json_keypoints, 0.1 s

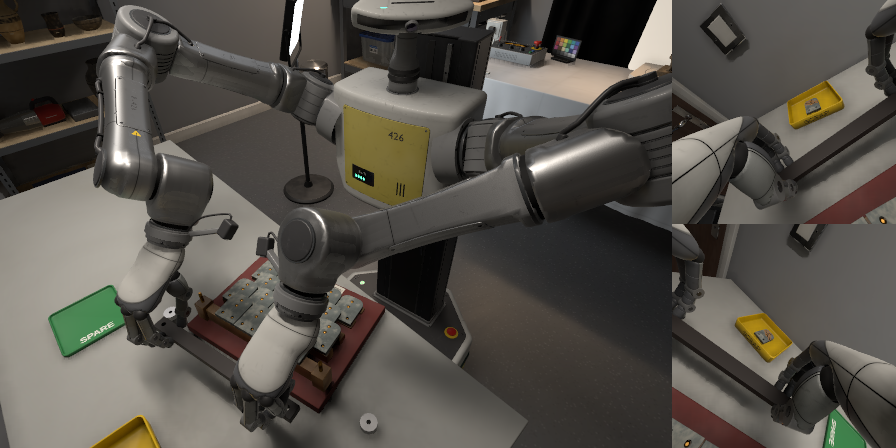R 667 -32 85, 0 0 -100, 99 11 0, 18, tips 16 33 134, 25 67 135, 7 67 135, -11 46 60. L 645 173 85, 0 0 -100, -99 -11 0, 18, tips 16 -33 134, 25 -67 135, 6 -67 135, -11 -47 60. Base. Camera 772 408 589, -58 -50 -64, -63 78 -4
{"right": {"points": [667.0, -31.7, 204.9, 648.3, -33.8, 84.9, 685.7, -29.5, 84.9], "thumb": [15.7, 33.0, 134.0], "index": [25.2, 66.7, 135.4], "middle": [7.1, 66.7, 135.0], "ring": [-10.9, 46.3, 60.1]}, "left": {"points": [644.8, 173.3, 205.1, 626.2, 171.0, 85.1, 663.5, 175.2, 85.1], "thumb": [15.7, -33.3, 134.2], "index": [25.3, -67.1, 135.0], "middle": [6.5, -67.1, 135.0], "ring": [-10.8, -47.1, 60.1]}, "base": [0.0, 0.0, 0.000]}

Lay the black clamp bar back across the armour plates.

{"right": {"points": [639.9, -34.8, 220.5, 628.2, -36.3, 100.6, 650.8, -33.7, 100.5], "thumb": [16.7, 45.0, 130.8], "index": [24.3, 60.0, 133.5], "middle": [6.7, 61.1, 132.9], "ring": [-10.9, 46.3, 60.2]}, "left": {"points": [617.3, 169.5, 221.7, 605.5, 168.1, 101.7, 628.4, 170.7, 101.7], "thumb": [14.8, -45.5, 130.8], "index": [24.6, -62.3, 133.6], "middle": [6.1, -60.9, 132.8], "ring": [-10.8, -47.2, 60.1]}, "base": [0.0, 0.1, 0.000]}
